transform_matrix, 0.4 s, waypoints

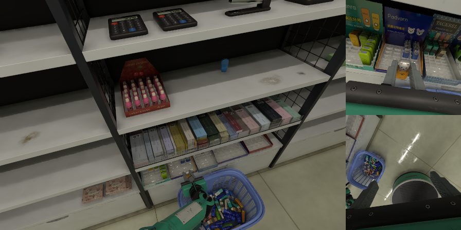R 613 29 850, 0 0 -100, 0 -100 0, 110. L 409 656 401, 64 65 -41, 71 -70 0, 24. Camera 29 471 1234, 61 39 -69, 48 -88 -7
right matrix: 1.000 0.001 -0.002 0.613 0.001 -1.000 -0.002 0.029 -0.002 0.002 -1.000 0.850; gripper: 0.110
left matrix: 0.287 0.711 0.642 0.409 0.292 -0.703 0.648 0.656 0.912 0.001 -0.409 0.401; gripper: 0.024

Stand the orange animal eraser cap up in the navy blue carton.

right matrix: 1.000 0.001 -0.001 0.613 0.001 -1.000 -0.001 0.029 -0.001 0.001 -1.000 0.849
left matrix: 0.301 0.700 0.647 0.419 0.301 -0.714 0.632 0.697 0.905 0.004 -0.426 0.370; gripper: 0.019
